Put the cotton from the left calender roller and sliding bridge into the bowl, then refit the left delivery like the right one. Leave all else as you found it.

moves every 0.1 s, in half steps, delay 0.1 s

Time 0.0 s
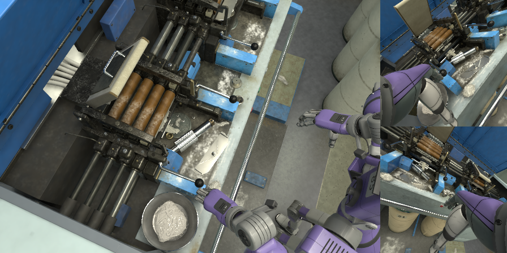C568 R601720328500600500426500567096t515488623i521606624m504606625r487607622e663712357 L519724274500600500574500433096t515512623i521394624m504394625r487393622e562718201

hold
R502494499 L502494499
R503480496e503482496 L504480498e509478496
R505464496501500502500e506464495 L505462496501500502500e516456492
R505450496e507454492 L505446496e519442493
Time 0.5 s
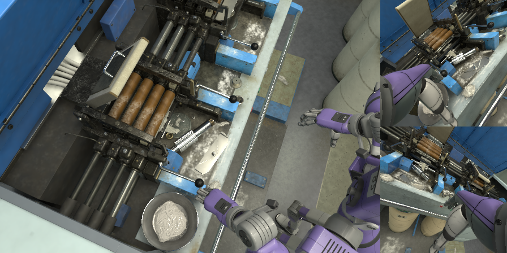C568 R601716328500600500426500567096t515488623i521606624m504606625r487607622e663711356 L519721274500600500574501433096t515512623i521394624m504394625r487393622e562716201

R505444497501500502500e502454490 L503442496501500502500e517440499
R503444496e502454490 L504444498e517442499
R501448497503500501500e504456489 L503448496e518444496
R502456499e505460491 L501456497e515448495
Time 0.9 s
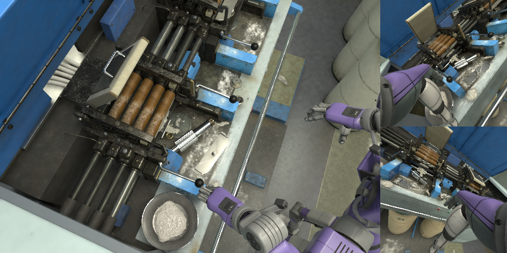C568 R602704327498600501426498567096t515488623i521606624m504606625r487607622e664701354 L520708273498600501574502433096t515512623i521394624m504394625r487393622e566703201

R504460498e506462493 L502460499503500501500e515448495
R502460499e507464492 L502460499e515448495
R500460500e506466488 L500460500e515448499
R496464502e504472489 L496464502e516450506
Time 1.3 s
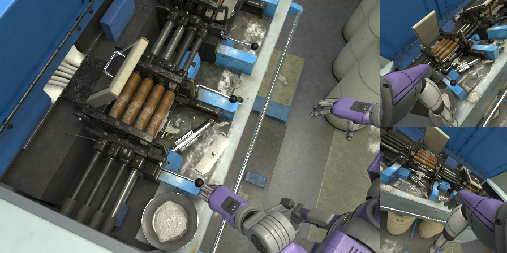C568 R603695326498600502426497567096t515488623i521606624m504606625r487607622e666692352 L521699272498600502574503433096t515512623i521394624m504394625r487393622e570692200

R494472505499500498500e503478488 L494474505497500499500e513454509
R491488509496500497500e506486490 L491492509496500497500e508464512
R487502510 L490504511
L491512509499500498500
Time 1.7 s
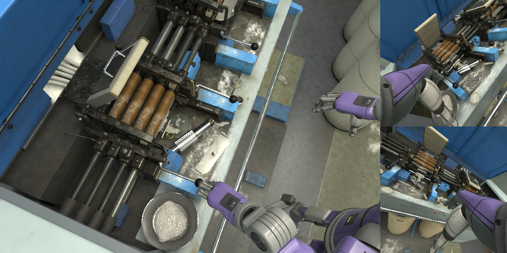C568 R602690327499600500426499567096t515488623i521606624m504606625r487607622e667687349 L519694273499600501574501433096t515512623i521394624m504394625r487393622e573683201

R495506504
hold
hold
R504498498500500500500 B501500501
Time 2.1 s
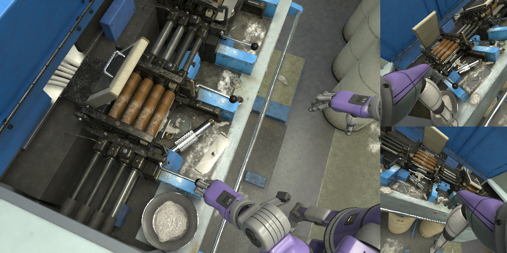C568 R600691328499600500426500567096t515488623i521606624m504606625r487607622e666687350 L518696274500600500574500432096t515512623i521394624m504394625r487393622e572682203

B509499510
B523497524
R495500504 B539496539
R491502508 B551496551
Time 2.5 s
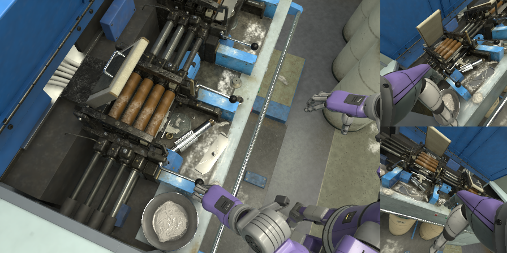C568 R595691329499600500423499564096t515488623i521606624m504606625r487607622e661687353 L515695271499600501577501436096t515512623i521394624m504394625r487393622e571682203

B557496559
B559496561
B555496557
B547497548
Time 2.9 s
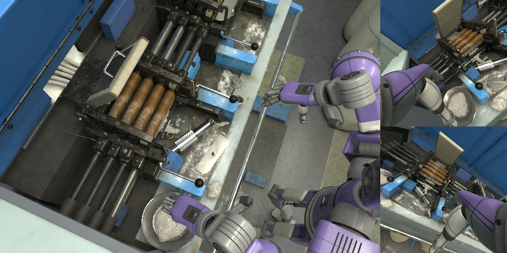C568 R564691336500600499413500550096t515488623i521606624m504606625r487607622e628687369 L496696266500600500587500450096t515512623i521394624m504394625r487393622e565683206

B535497537
B519498521
hold
hold
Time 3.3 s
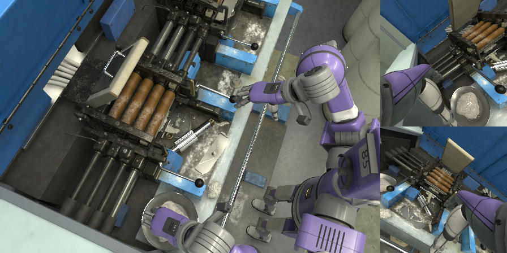C568 R547692337500600499409501541096t515488623i521606624m504606625r487607622e605687377 L486696260500600500591500458096t515512623i521394624m504394625r487393622e561682208

hold
hold
hold
hold
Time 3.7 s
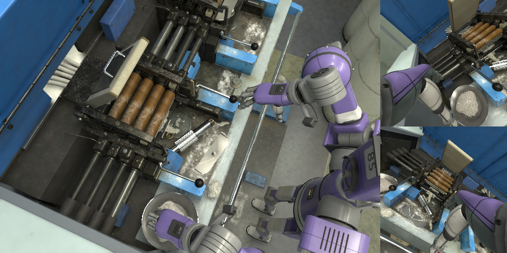C568 R550691336500600500409500542096t515488623i521606624m504606625r487607622e606687376 L488695259500600500591501458096t515512623i521394624m504394625r487393622e561682207

L502498498
hold
hold
hold
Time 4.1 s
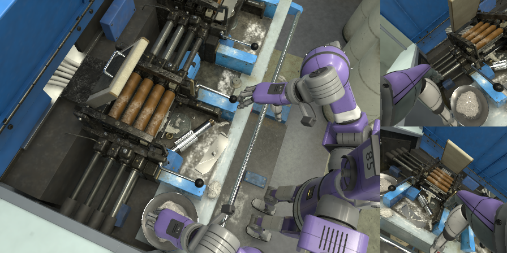C568 R550691336500600500409500542096t515488623i521606624m504606625r487607622e605687377 L488695259499600500591501458096t515512623i521394624m504394625r487393622e561682207

E499501
E484512
E460531
E439548
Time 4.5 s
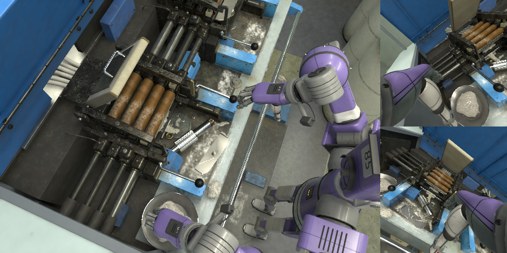C568 R549691336500600500409500542096t515488623i521606624m504606625r487607622e605687377 L488696259500600500591500458096t515512623i521394624m504394625r487393622e561682207

E435552
E453537
hold
hold
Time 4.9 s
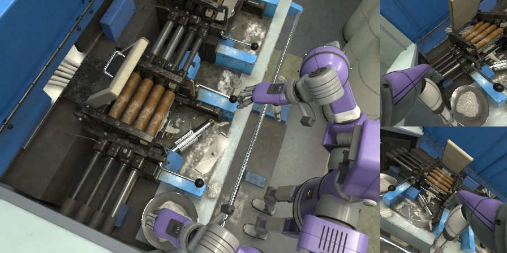C568 R549691336500600500409500542096t515488623i521606624m504606625r487607622e605687377 L488696259500600500591501458096t515512623i521394624m504394625r487393622e561682207

hold
hold
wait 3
Lr500502500
Li501500500m501500500r500520501
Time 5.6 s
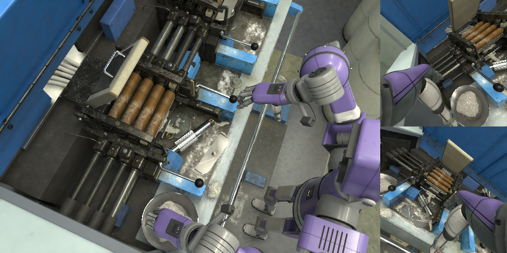C568 R549691336500600500409500542096t515488623i521606624m504606625r487607622e605687377 L488695259500600500591501458096t515512623i521394624m504394625r487393622e561682207

Li502500500r501552487
Li502500500m502500500r502562457
Lr502542447
Lr502514461
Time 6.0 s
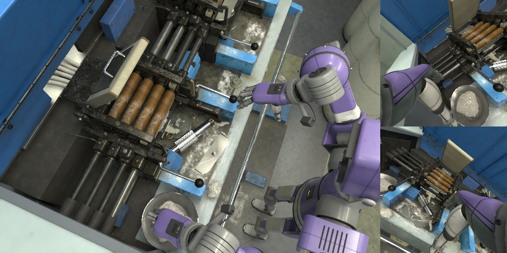C568 R549691336500600500409500542096t515488623i521606624m504606625r487607622e605687377 L488695259500600500591501458096t515512623i523394624m506394625r489455594e561682207

Lr501502487
Lr500500495
hold
Rr500499500
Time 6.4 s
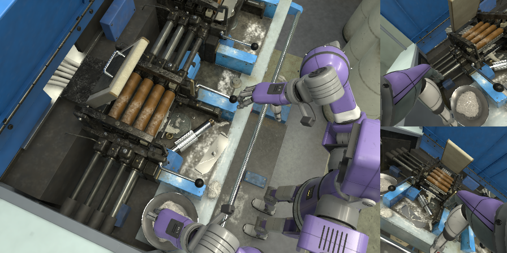C568 R549691336500600500409500542096t515488623i521606624m504606625r487607622e605687377 L488695259500600500591501458096t515512623i523394624m506394625r490460568e561682207

Ri501500500m501500500r500480501
Ri502500500m502500500r501448487
Ri502500500r502437457
Rr502458447
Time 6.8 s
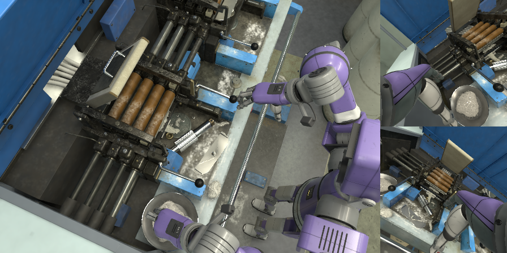C568 R549691336500600500409500542096t515488623i522605624m505606625r488567616e605687377 L488695259500600500591501458096t515512623i523394624m506394625r490460566e561682207

Rr502486461
Rr501499487
Rr500500495
R499500503t500503501i501494501m500497500 L502500499t500497501i500506501m500503500
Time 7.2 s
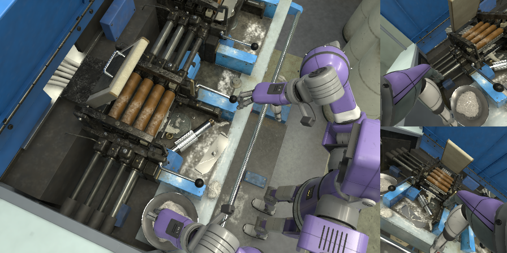C568 R549691336500600500409500542096t515488623i523606624m506606625r490540569e605687377 L488695259500600500591501458096t515512623i523394624m506394625r490460566e561682207

R496506511509496500500t500508501i500489501m500492500r500501497e511496504 L508502499505506506500t500492501i500511501m500508500
R490514522517492503500t500512501i500486501m500488500e519494509 L514504498511512510500t500488501i501514501m500512500
R484520529526488504500t500512500i500488500m500488500e530492513 L524508494518518516500t500488500i501512500m500512500
R483524536530486504500t500511500i500489500m500488500e536488512 L530510493522522519500t500489500i500511500m500512500
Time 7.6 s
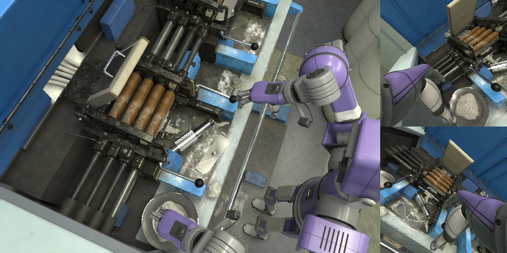C568 R548693339498600508408495538081t515498624i523592626m506596625r490540566e607687378 L490696259495600506588508453082t515502624i524408626m506404625r490460566e562685203

R481528541533484505500t500512500i500489500m500488500e533494516 L531514495522524521500t500488500i500511500m500512500
R483528545534484507500t500514500i500489500m500488500e525506522 L531512495522526521500t500486500i500512500m500512500
R482530548536484506500t500512500i500488500m501488500e516516526 L530512493522526521500t500488500i500505500m500512500
R481530546535484504500t500511500i500488500m501488500 L530510493522524521500t500496500i500505500m500505500
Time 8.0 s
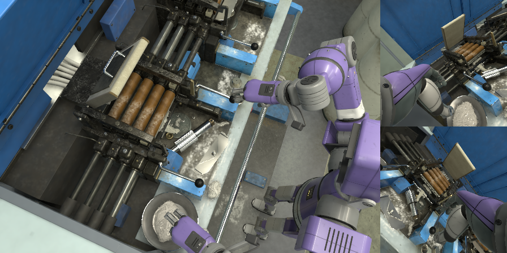C568 R544699349493595531404485525052t515513624i523578626m506581625r490540566e614686381 L496698259482595524576529441052t515487624i524422626m506419625r490460566e565697188

R479532547535484504500t500510500i500492500m500488500 L530514493524524520500t500498500i500502500m500504500
R480528544533484505500t500509500i500494500m500495500 L530512493524524520500t500499500
R481530546533484505500t500503500i500496500m500495500 L530514493522526521500t500490499i499505499m500506499r500499498
R483530545536484506500t500503500m500497500 L531512495522526521500t500499500i500501500m500501500r500499500
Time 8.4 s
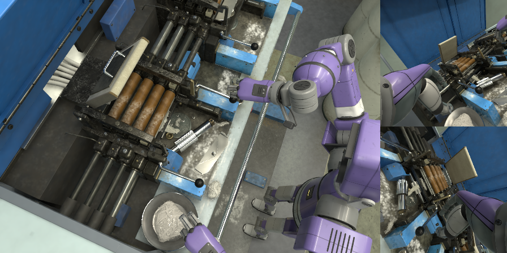C568 R539705360485583553403477508029t515525624i523567626m506569625r490540566e616691387 L502701258473586544558550436044t515483624i524425626m506424625r490460566e565716178

R482530543533484505500i500498499m500498499 L529512496522524519500t500501500i500499500
R481532546533484505500t501510498i500495499m500495499r500500498 L530512493522524521500t500503500r500500501
R482532548535484504500t500501500i500499500m500499500r500499500 L528514494522526521500t500501500
R484532547533484505500t500506499i500498500m500497500r500500499 L526516495522526519500
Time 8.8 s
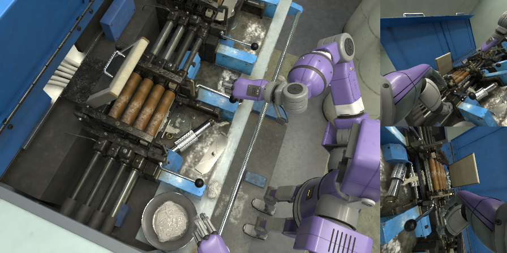C568 R535711370475567570404474491019t516530624i523563625m506565625r490540565e619697393 L508703257470573562538568438042t515482624i524425625m506425625r490459566e565735174

R484530547533482505500t499497501i500503501m500501501r500500501 L526516495522526521500
R485524544532480503500 L526516495522524521500
R488518538531478501500 L526514495522524521500
R493516534528474499500i500501500m500501500 L528516494522526521500
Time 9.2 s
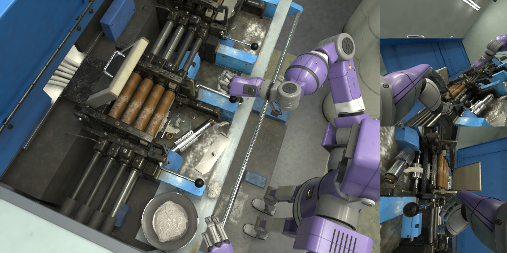C568 R531715380463548580407476472021t515529624i523565626m506565626r490540566e625705399 L514705257473557578515582445042t515482624i524425625m506425625r490459566e566751175

R498508525524472496500 L526516495522526519500e495566524
R502502519522470495500 L525514498522524519500e494560527
R506494513518468492500 L527512501522524521500e486564537
R510492509515466489500 L526512510522524521500e473570553
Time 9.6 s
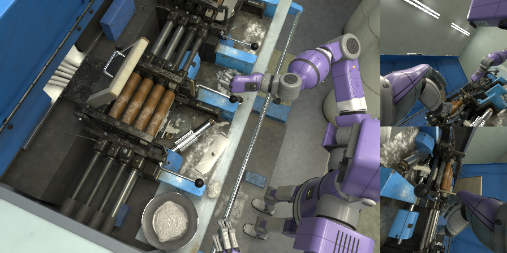C568 R531716385448535578415487449023t515528625i524566626m507566626r490540566e634712404 L520708256481539590493591459042t515482624i524425625m506425625r490459566e565766180

R513484505512466488500 L530502528524524520500e464566566
R516480502510466487500 L531496550524522520500e456560579
R515480500509468485500 L529486575520514515500
R514480498509468485500 L524476594517506510500
